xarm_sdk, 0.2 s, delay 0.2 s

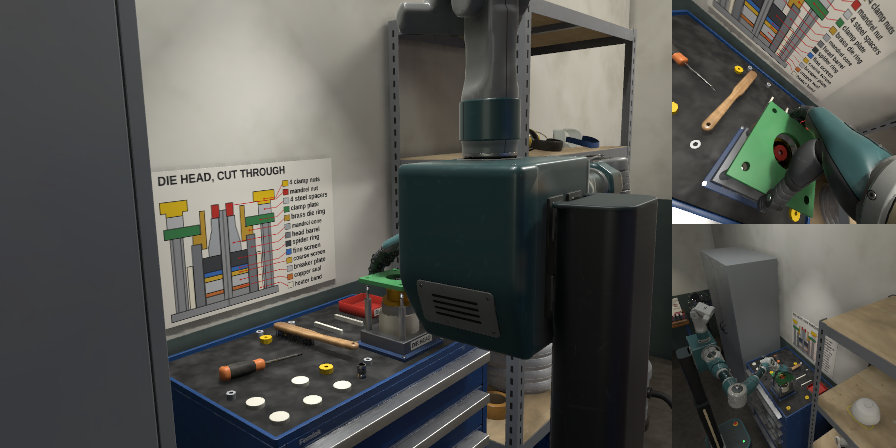R 462 -328 156, 4 0 -100, 100 -1 4, 96, tips 16 -25 117, 21 118 116, 4 117 119, -12 117 117, -28 111 98. Base. Camera -296 634 496, 69 -70 -16, -72 -70 -4
arm.set_servo_cartesian([462.0, -327.6, 155.9, 177.6, -0.1, 89.2])
arm.set_gripper_position(850)
arm.move_thumb(16.4, -24.5, 116.6)
arm.move_index(21.3, 117.9, 116.4)
arm.move_middle(4.3, 117.2, 118.6)
arm.move_ring(-12.3, 116.6, 116.7)
arm.move_little(-28.1, 110.8, 97.8)
base.move(0.0, 0.0, 0.0)

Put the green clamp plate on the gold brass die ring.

arm.set_servo_cartesian([462.2, -326.7, 154.7, 177.4, 0.4, 90.2])
arm.move_thumb(11.6, -13.4, 120.5)
arm.move_index(22.3, 101.9, 122.5)
arm.move_middle(5.3, 108.2, 121.7)
arm.move_ring(-11.4, 103.1, 121.3)
arm.move_little(-28.1, 111.0, 97.6)
base.move(-0.2, -0.1, 0.0)
